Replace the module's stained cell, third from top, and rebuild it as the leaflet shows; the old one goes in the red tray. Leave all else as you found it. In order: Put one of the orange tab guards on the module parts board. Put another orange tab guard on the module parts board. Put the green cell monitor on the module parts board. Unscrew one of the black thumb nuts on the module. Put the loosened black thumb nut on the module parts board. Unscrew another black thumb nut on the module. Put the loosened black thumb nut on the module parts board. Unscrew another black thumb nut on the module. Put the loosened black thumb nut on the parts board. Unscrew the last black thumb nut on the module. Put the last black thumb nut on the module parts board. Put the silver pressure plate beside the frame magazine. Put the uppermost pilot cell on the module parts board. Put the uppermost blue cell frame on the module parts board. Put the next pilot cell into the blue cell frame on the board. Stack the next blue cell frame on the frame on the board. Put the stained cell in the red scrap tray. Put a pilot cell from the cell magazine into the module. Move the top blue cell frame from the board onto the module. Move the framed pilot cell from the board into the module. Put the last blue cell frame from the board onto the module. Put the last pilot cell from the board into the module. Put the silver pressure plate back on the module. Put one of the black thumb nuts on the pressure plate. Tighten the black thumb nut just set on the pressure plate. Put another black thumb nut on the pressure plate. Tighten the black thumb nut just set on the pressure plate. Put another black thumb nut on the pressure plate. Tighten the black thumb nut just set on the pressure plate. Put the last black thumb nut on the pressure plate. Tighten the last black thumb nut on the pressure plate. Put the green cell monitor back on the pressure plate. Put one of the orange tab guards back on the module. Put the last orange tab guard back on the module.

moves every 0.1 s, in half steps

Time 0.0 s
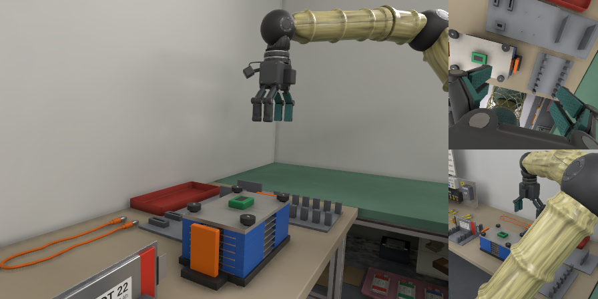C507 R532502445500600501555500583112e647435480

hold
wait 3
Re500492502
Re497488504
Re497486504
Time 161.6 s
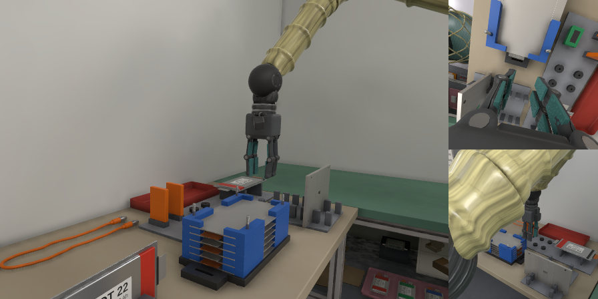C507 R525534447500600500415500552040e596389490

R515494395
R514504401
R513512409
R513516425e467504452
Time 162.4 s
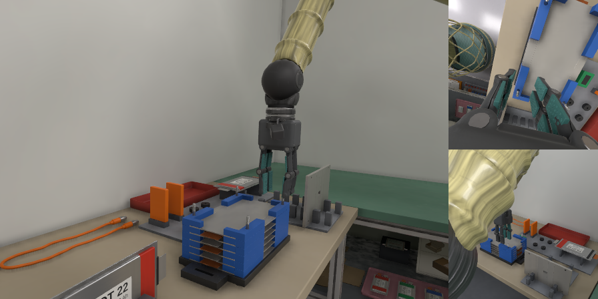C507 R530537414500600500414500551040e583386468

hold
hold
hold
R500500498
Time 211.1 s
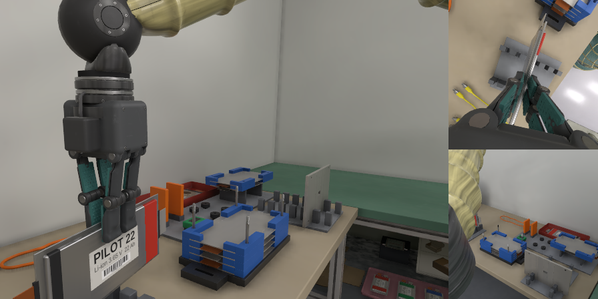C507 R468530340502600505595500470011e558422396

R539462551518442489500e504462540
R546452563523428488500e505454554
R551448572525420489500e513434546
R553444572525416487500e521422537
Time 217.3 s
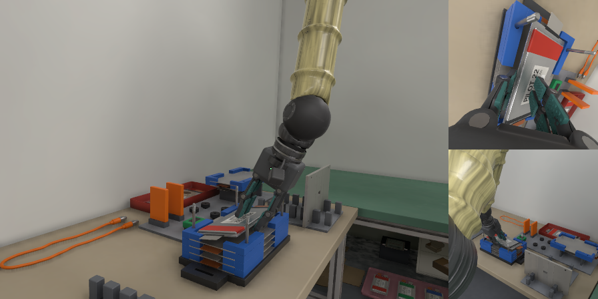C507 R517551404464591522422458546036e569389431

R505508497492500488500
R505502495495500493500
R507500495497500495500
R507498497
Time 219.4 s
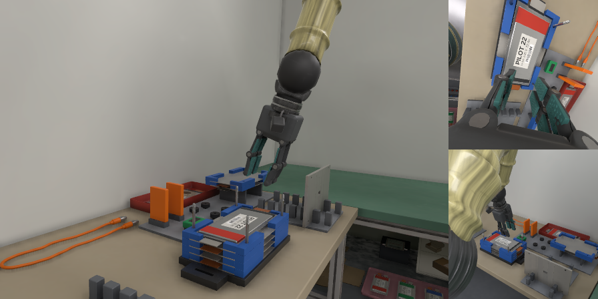C507 R522530421474595516418469548040e585372450

R514502609494502491500e537512608
R517504608494500491500e541518610
R517504608496500491500e545522609
R517508608496502491500e547530608
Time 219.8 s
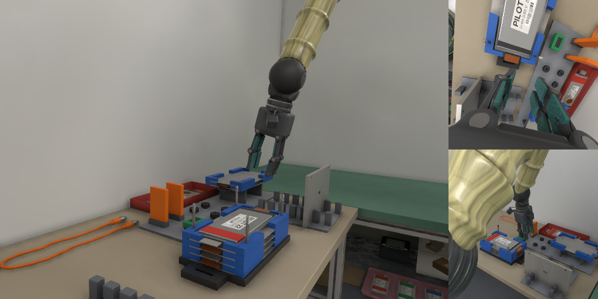C507 R526531445480597512416477550040e594375474

R515512607494502491500e550536604
R516512610496500491500e553540601
R517512608496500491500
R515510605496502491500
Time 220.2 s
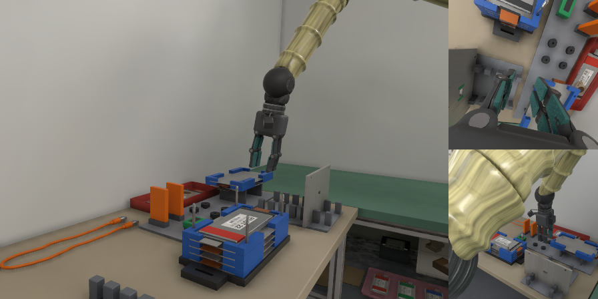C507 R529533469487599507415485551040e606384497

R515512607496502491500e553546578
R515512607496500491500e556550577
R515512605496500491500e552548566
R513510597495502493500
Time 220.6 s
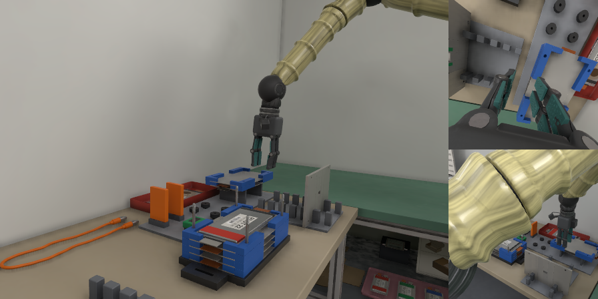C507 R532536490494600504415493552040e618394513

R513510586495502493500
R510506569497500493500
R508504551499500496500
R505502534
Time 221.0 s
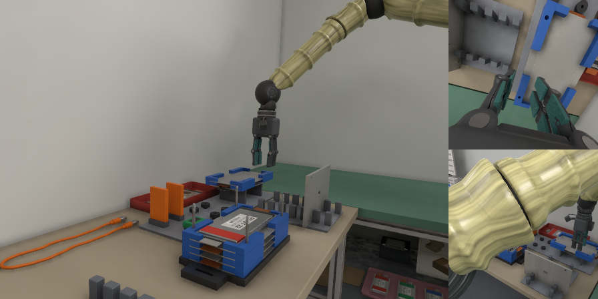C507 R534538509499600500415499553040e625401521

R503502523500500498500
R502500511
hold
hold
hold
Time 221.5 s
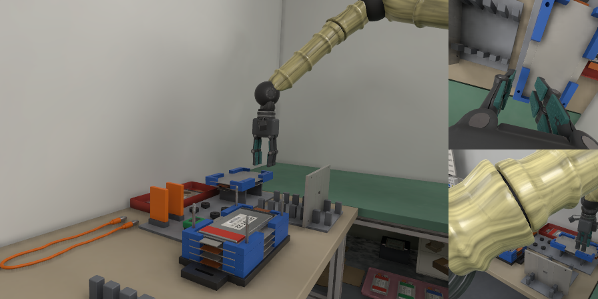C507 R535538513500600500415500553040e626402522

hold
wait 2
R500510498e499510504
R500522498500502500500e493516505
R502534500e487518502
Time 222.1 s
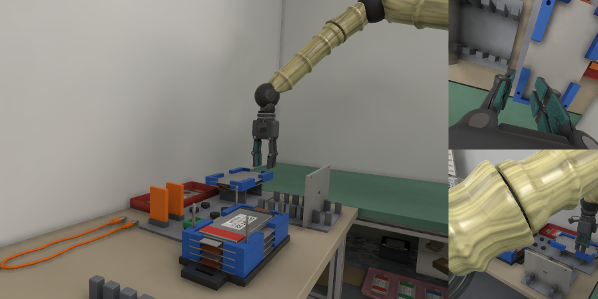C507 R535540513500600500415500553040e625404522

R500540500e482520498
R500534498e486520499
R501520496
hold
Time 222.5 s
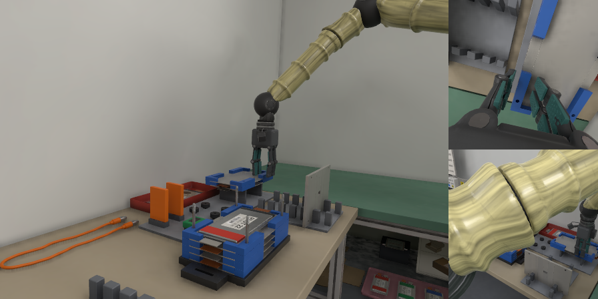C507 R535548513500600500416500553040e622407522

R500500498
R500500500500500500460
hold
hold
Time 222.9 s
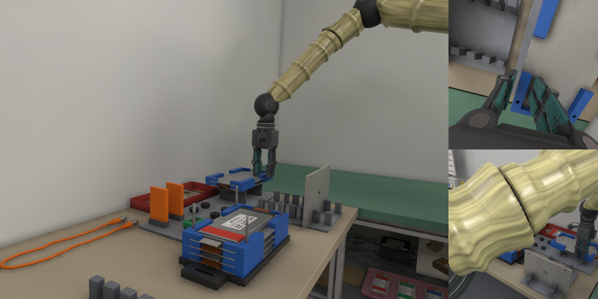C507 R535548513500600500415500553035e622407522

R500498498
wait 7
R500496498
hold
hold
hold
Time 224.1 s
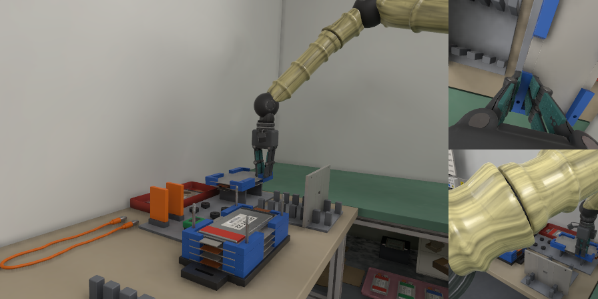C507 R535548513500600500416500554018e622407522

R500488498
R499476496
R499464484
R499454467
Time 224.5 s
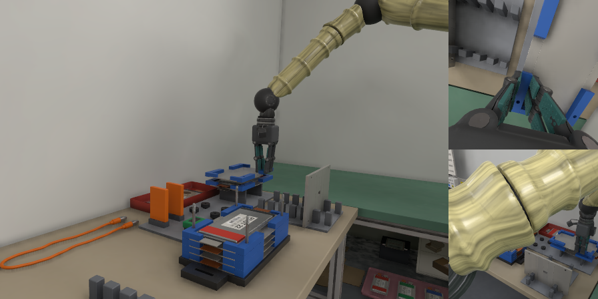C507 R535544511501600500416501553018e623405521

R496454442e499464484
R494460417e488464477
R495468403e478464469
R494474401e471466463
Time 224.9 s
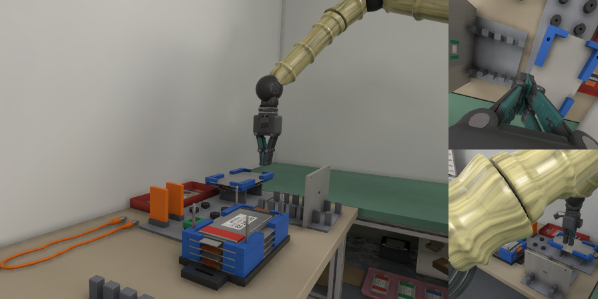C507 R534535495500600500416500553000e620396516

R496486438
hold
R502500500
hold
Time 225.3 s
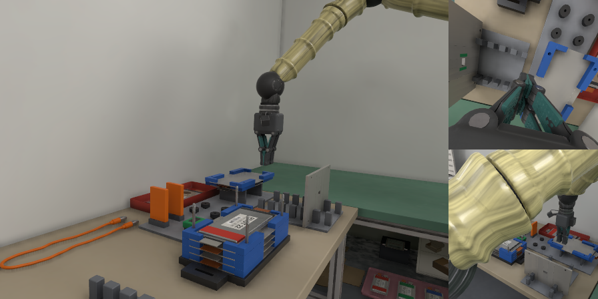C507 R534533487500600500416500553000e618393512

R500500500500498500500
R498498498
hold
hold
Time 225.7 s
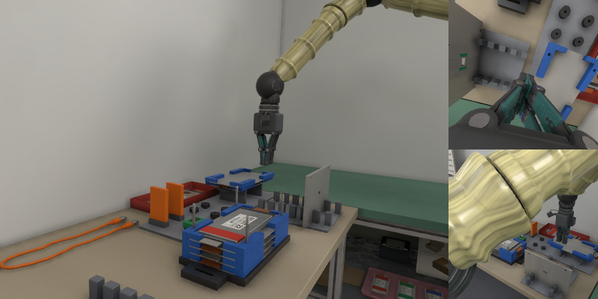C507 R534533487500600500415500553000e618393512

R500502508
R500504518
R503508533500502500500
R505510548500502500540
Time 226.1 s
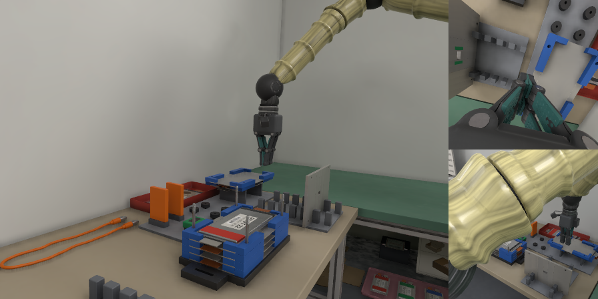C507 R534535493500600500415500553000e619395514

R504514558500502500500
R504514560e521526527
R504512550500502500500
R504508540
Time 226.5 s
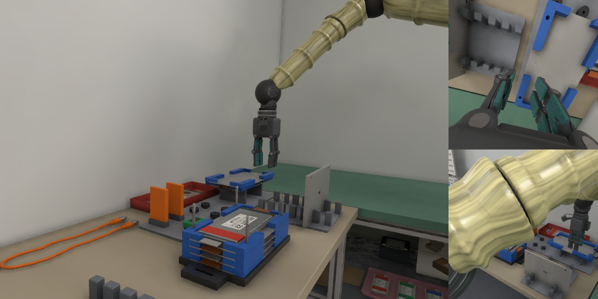C507 R535538505500600500416500554040e623400519

R501504525
R501502515
hold
hold
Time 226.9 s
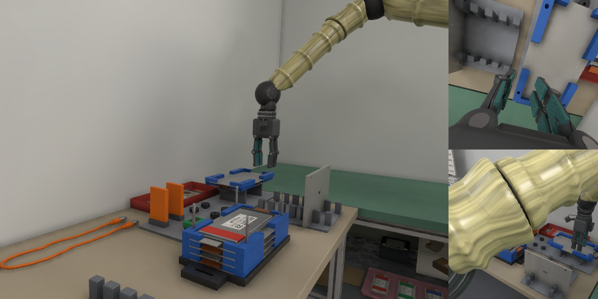C507 R535538508500600500416500554040e624401521

hold
hold
hold
R502510500
R504522503500502500500
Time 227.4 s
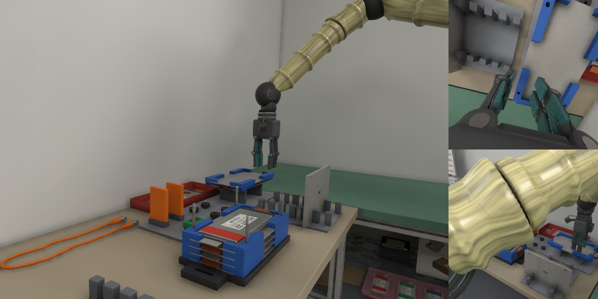C507 R535540508500600500416500555040e624401521

R502534502
R500540500
R500532498
R500520498
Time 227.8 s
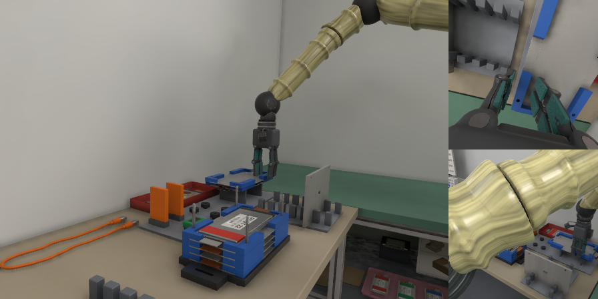C507 R535547509500600500417501555040e620405520

R500506498
hold
hold
R500500498500500500460
